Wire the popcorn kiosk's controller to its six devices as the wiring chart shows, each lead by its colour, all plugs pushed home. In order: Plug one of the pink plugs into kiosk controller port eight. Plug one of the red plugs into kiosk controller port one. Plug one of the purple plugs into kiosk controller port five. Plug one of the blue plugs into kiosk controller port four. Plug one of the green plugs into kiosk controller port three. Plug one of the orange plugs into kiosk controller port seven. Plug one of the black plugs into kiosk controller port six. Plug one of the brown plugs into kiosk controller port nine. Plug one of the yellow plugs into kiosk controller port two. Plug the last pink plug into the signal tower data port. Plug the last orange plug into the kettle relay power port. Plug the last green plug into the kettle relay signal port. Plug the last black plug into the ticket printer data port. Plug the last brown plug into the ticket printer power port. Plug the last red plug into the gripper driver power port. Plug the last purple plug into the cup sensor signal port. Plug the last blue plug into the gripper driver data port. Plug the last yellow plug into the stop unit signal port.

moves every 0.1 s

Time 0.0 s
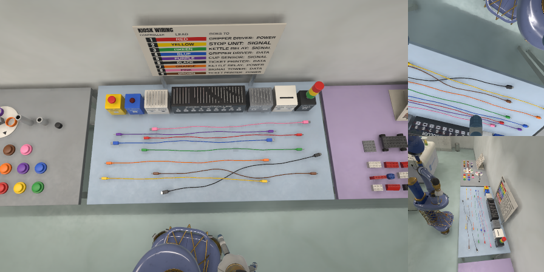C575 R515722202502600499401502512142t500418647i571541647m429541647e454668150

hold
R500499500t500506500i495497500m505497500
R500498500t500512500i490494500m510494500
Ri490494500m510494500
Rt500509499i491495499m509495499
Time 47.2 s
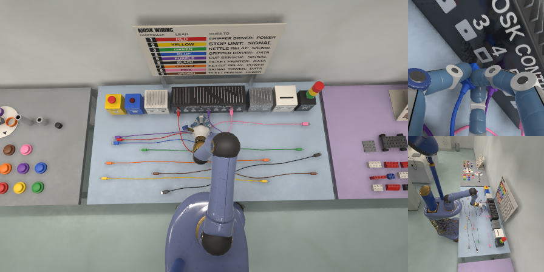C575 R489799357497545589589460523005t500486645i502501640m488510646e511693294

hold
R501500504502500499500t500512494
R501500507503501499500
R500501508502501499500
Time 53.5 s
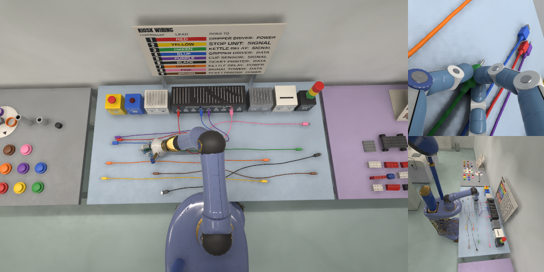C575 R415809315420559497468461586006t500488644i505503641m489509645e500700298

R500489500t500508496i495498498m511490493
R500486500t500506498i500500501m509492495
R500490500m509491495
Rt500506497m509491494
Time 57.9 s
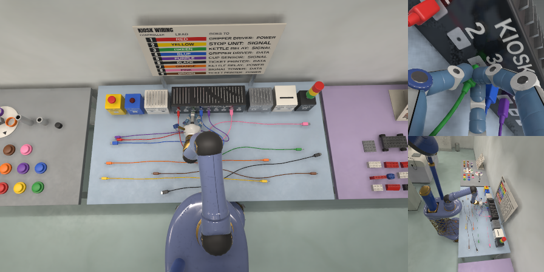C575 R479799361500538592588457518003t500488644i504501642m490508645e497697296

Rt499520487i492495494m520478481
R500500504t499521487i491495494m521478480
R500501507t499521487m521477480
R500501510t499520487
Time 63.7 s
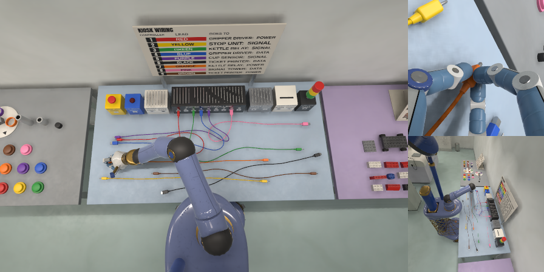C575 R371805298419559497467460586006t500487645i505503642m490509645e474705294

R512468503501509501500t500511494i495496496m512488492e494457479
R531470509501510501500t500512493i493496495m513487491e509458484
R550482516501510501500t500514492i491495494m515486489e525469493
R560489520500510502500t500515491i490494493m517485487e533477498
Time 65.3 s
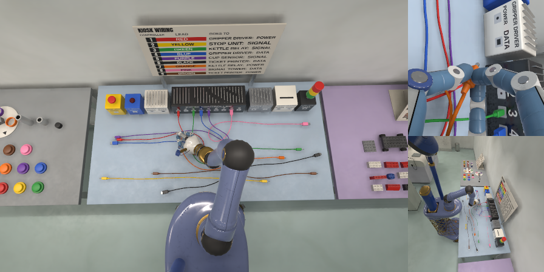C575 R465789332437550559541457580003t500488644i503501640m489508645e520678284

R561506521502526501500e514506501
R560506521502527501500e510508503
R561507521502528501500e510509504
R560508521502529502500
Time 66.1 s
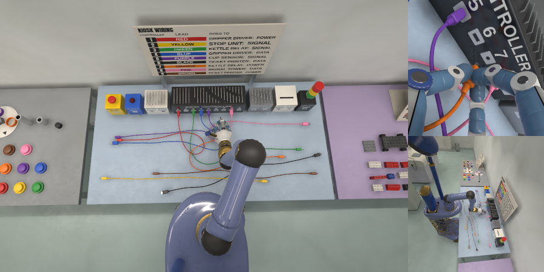C575 R517796352494545589586457528003t500488644i503501640m489508645e530688287

R507511524
R499507515
Rt499517490i494496496
Rt500514493i491495493m519487487
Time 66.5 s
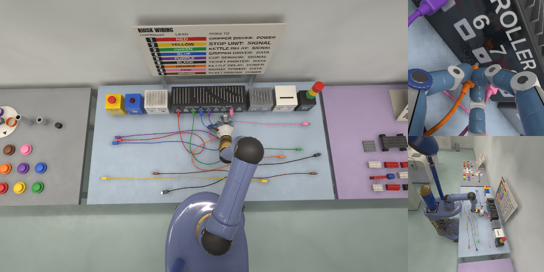C575 R519799359498545589587457523003t500488644i503501640m489508645e530692290

Rt500510496i494498497m515490491
R499500501t500510495
R499500501503500500500t500511495
R499501501507500500500i493497496m515488490
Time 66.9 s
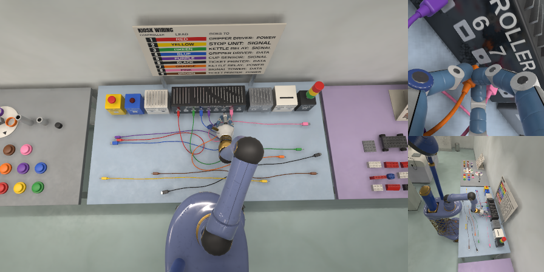C575 R519799359498544590587457523003t500488645i503501641m490509645e530692290

R499501503
R499500506
R499500507
R500500507
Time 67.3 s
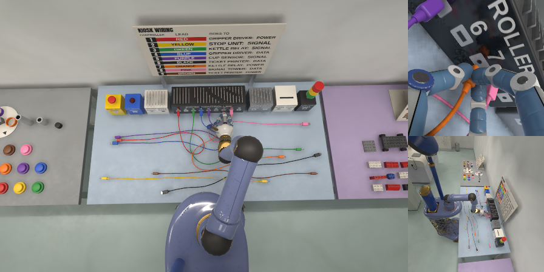C575 R519799361498539592587456521003t500488645i503501641m490509645e530695292

R500500507
R500500506
R500500506t500514493i491495494m518486488
Rt500516491i489494492m520485486
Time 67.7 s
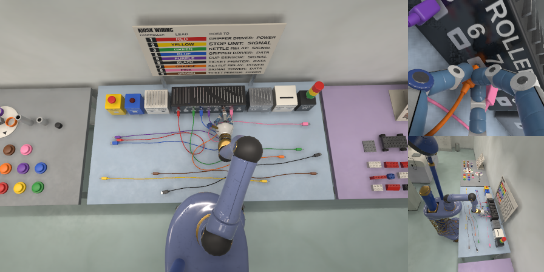C575 R519799363498539592587456521003t500488645i503501641m490509645e530695292

Rt500518490i487493490m522484483
hold
Ri487493491m522484484
R500501505t500517490
R500502507
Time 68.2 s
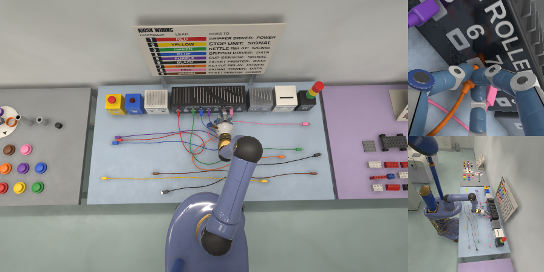C575 R519799363498539592587456521002t500489645i502501640m490509645e530695292

R500502510
R500501513
hold
R500502509501499501500
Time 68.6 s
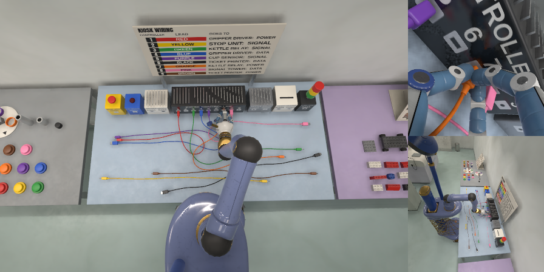C575 R519799364498540592587456521002t500489645i502501640m490509645e530696292

hold
hold
R500502505
R500502502500500500500t500512493i492495495m517487488
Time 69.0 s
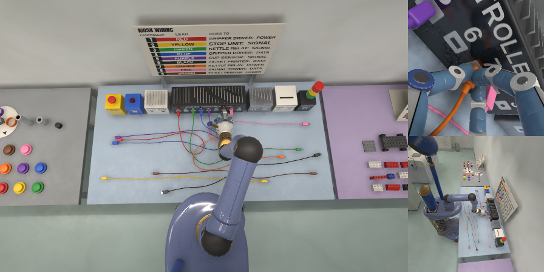C575 R519799364498539592587456521002t500489645i502501640m490509645e530696292

R500502501t500502499i503502502m506493496
Rt500495501i512507505m496499500
R500501501t500493502i514508506m494499501
R499498498t500493502i513508505m493499501
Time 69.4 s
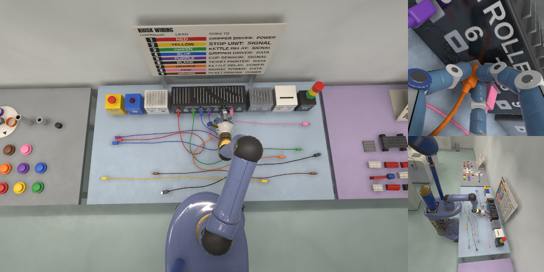C575 R519799364498539592587456521012t500485646i510506644m489510645e530696292

R499491492t500496501i506503502m493499502
R499483484500498500500t500497500i503502500m492500501
R493482474500491499500t500495500i505503500m491503500
R486486467499483499500m494503500
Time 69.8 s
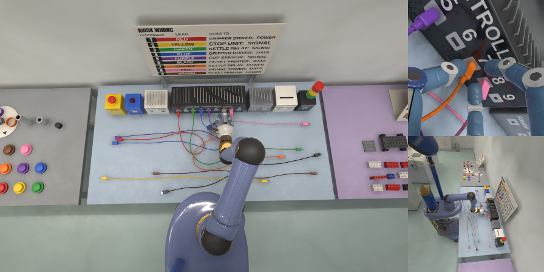C575 R517794357493539592586456526026t500479647i517510646m480510647e531690288

R481492465498478499500m498502500
R478496465498474498500m502501500
R476497465498473498500e508491490
R477498465498473498500e506491491
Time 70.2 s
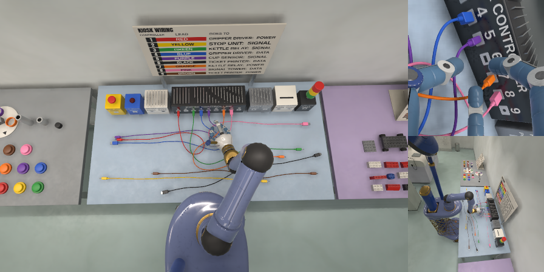C575 R508791344467542585573454551033t500476647i521512647m478512647e535684283

R477498465498472498500e505492491
R476498464497472498500
R475499464497472498500
R475500465498472498500
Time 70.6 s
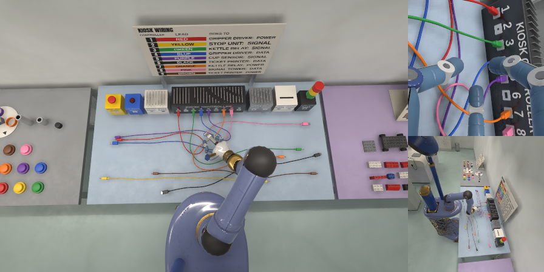C575 R497790327439546565546455576032t500476647i521512647m479512647e536681280

R476501465498472498500
R476502465498472498500
R475502465498472498500
R475503465499472497500
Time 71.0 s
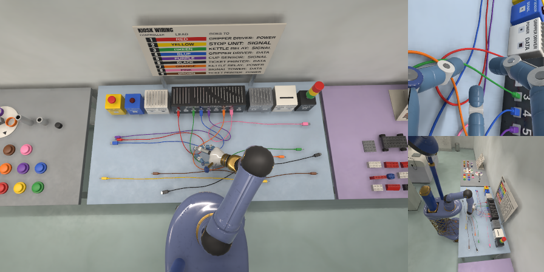C575 R484791309419550531507456589032t500476647i521512647m479512647e533679280

R475503465499472497500
R475504466499472497500
R474505466499472497500
R474505466500473497500
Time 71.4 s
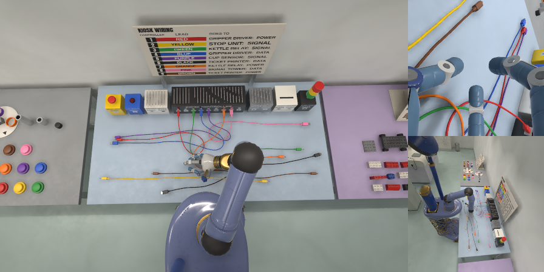C575 R473793292416554497469457585032t500476647i521512647m479512647e525679283

R474505465500473497500
R473506464500472497500
R473506465500472497500
R473508467500474497500
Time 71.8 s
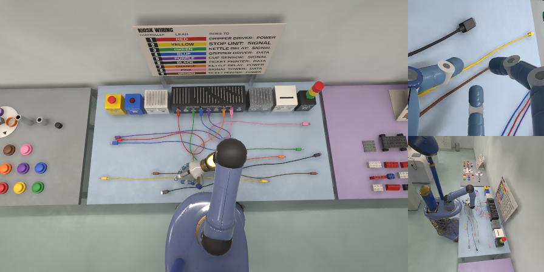C575 R462796276426557465437458565032t500476647i521512647m479512647e512679286

R476517472500480497500
R481523479500488498500
R490516489500494499500
R497506497
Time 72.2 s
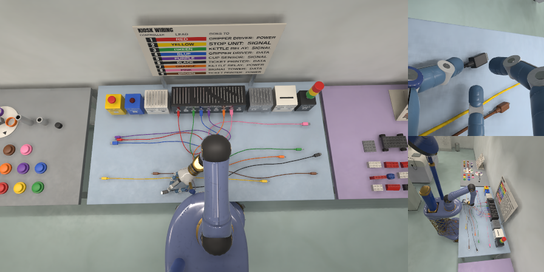C575 R455803266436559451424460551032t500476647i521512647m479512647e503685290

hold
hold
R486506492500504500500t500499500i501500500m498501500
R474512485500506500500
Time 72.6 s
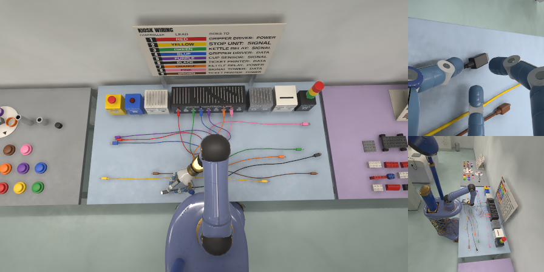C575 R452804265435559452425460552032t500476647i521512647m479512647e502687291

R476514487500504500500
R485513493500502500500t500499500
R494508498
Rt500500502i497499500m500498501
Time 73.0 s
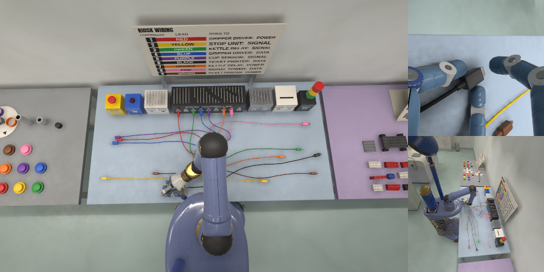C575 R446808261434559454426460555030t500480645i522512647m481514646e501692294

Rt500504502i493496500m504494501
Rt500507502i490494500m507492501
Rt500498501i497498499m500496500
Rt500501499i493496496m505493496
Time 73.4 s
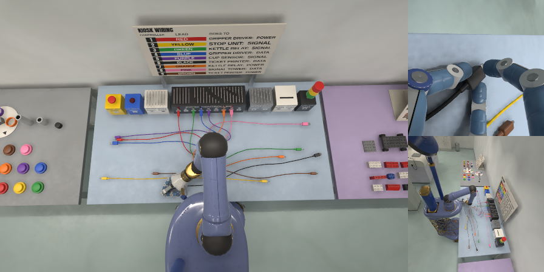C575 R446809261434559454427460555018t500486645i515509647m486513647e501692294

Rt500506496i489494492m511489491
R499502501t500508496i487493492m513488491
Rt500510496i489494494m513488492
Rt500509496i494497497
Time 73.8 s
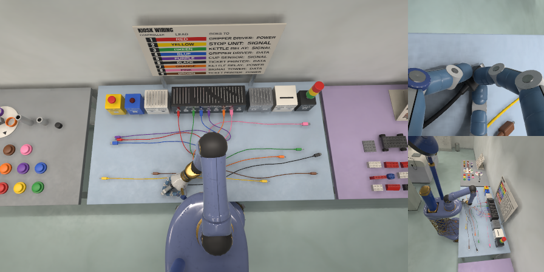C575 R445809261434559454427460555008t500487644i505503640m488512645e501692294

Ri496498498m512487492
R500498501i496497498
R500494501
R500489500t500507497i499499500m509487494
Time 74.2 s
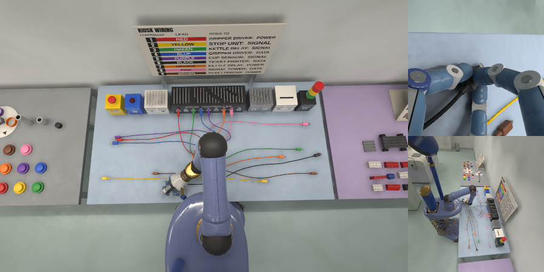C575 R445808261434559454427460555008t500487644i504502640m488512645e501691294

R500486500t500505498i502501501m506489495
R500490500
R500496500
Rt500504498i502502502m503491497
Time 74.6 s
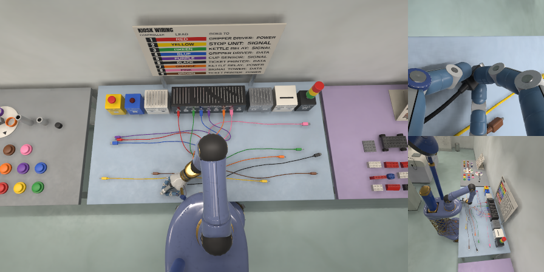C575 R445804261434559454427460555009t500486645i506503641m487512645e501687291

Rt500503499i503502502m501492498
R501497500t500504498i502501501m502491497
R504480503500506501500t500506497i499499499m506491496
R509460508500512501500t500507497
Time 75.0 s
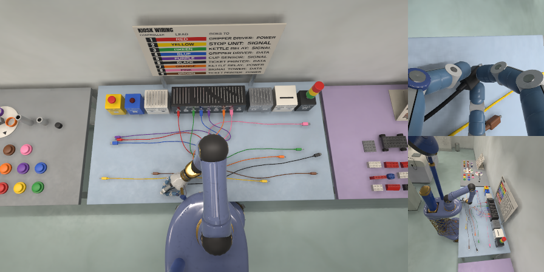C575 R446801262432559457429460558012t500485645i508504642m485510646e502684289

R513449514500515502500t500509496i496498498m510491495
R515447522500516502500t500511495i494497497m512489493
R522454530499518504500t500512494i493496496m514487491
R531463535499519506500t500514493i493496495m515485489
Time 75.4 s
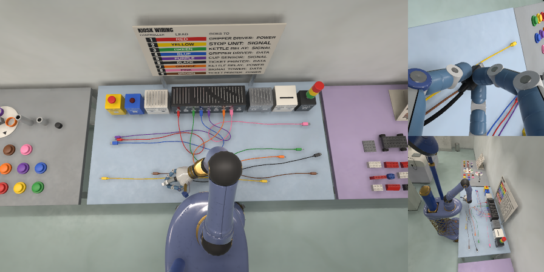C575 R451782270423558472443458571008t500486645i504502640m487511646e509664271

R537477538499519508500t500515492i492495495m517484488
R538489540499518509500t500517490i490494493m520482485
R537496543499518509500i491494494
R536500545499520508500
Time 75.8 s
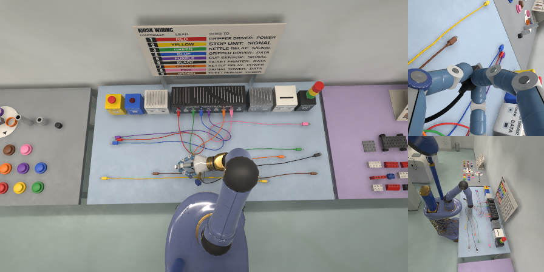C575 R468772290412547497473454585006t500487645i503502640m487511646e520665270

R535504544499523506500
R534507543499526505500
R531510541499528504500
R527513538499529502500
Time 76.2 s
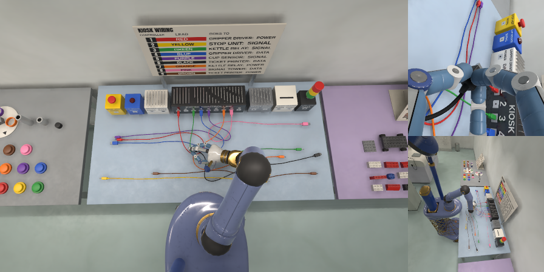C575 R482775310413540529509455589006t500487645i503501640m487511646e530671273

R524514535499529501500
R522514533499529500500
R521516532498529499500
R520517530498529499500
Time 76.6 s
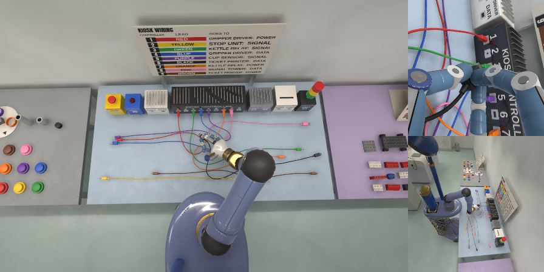C575 R492781327432541561545458579006t500487644i502501640m487511645e533675276

R519517529498529499500
R519517529498529499500i493495494m519481485
R517517529498529499500
R517518529498529498500
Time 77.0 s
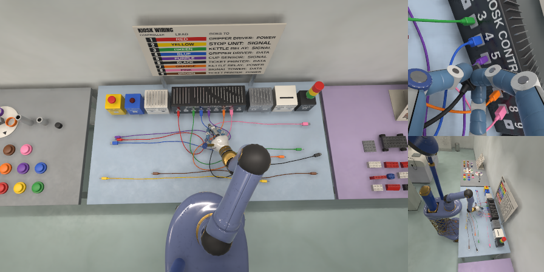C575 R501788339458543580570459559005t500487645i502501639m488511645e531681282

R516519531498527498500
R514520532498524499500
R508519530498516499500i494496495m518481485
R502515525
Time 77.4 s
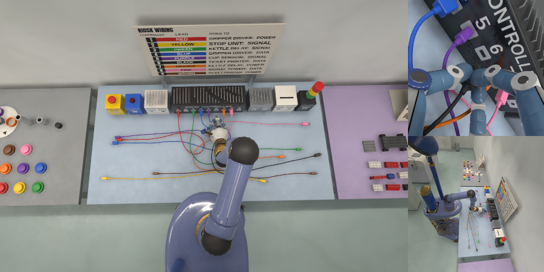C575 R509796353489546588586459532005t500487644i502500639m488511645e525688290

R499508515t500517491i491495493m522484484
R499502505500501500500
R499500501t500512494i496498498m516487490
Rt500511495i497499499m514487491
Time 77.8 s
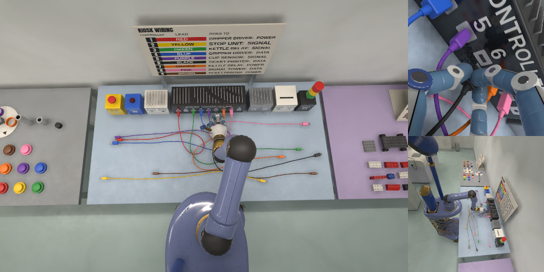C575 R509799359492546588587459529005t500487645i502501639m489512645e524691291

hold
Ri496498498
R500500500501500500500
R499501501504500501500
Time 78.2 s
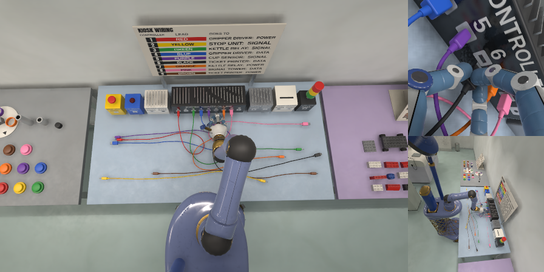C575 R509799359492546589587459529006t500487645i503501640m489512645e524691291

R499501502505501501500
R499500505
R499500506501500500500
R500500506
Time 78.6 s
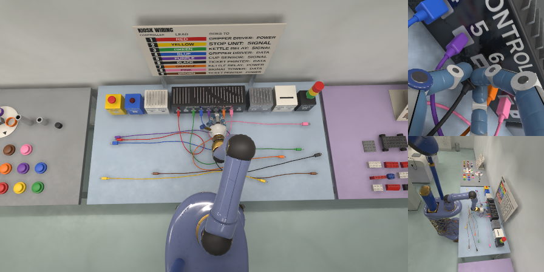C575 R509799360493542591587459526006t500487645i503501640m489512645e524693293

R500500506
R500499507
R500499507t500513494i495498497m515486490
R500500505t500515492i493497495m517485488
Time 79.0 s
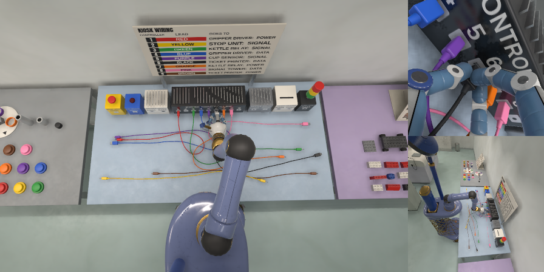C575 R509799362493542591587459526005t500487645i502501640m489512645e524694293

Rt500517491i491495494m520483486
Ri490495493m521483485
hold
R500501505
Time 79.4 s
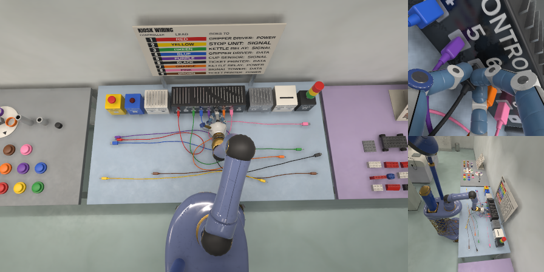C575 R509799362493542591587459526005t500487645i502501639m489512645e523694293

R500502507
R500502509
R500502512
R500502513
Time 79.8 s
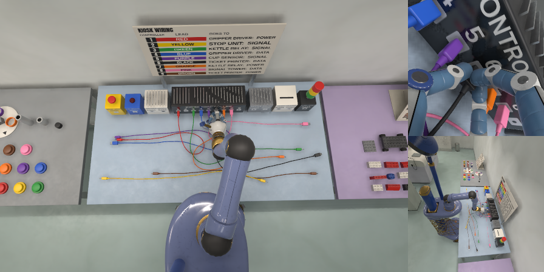C575 R509799364493542591587459526005t500487645i502500639m489511645e523694293

hold
hold
R500502505t500516492i492496495m519485487
R500502502t500508496i500501501m511490493
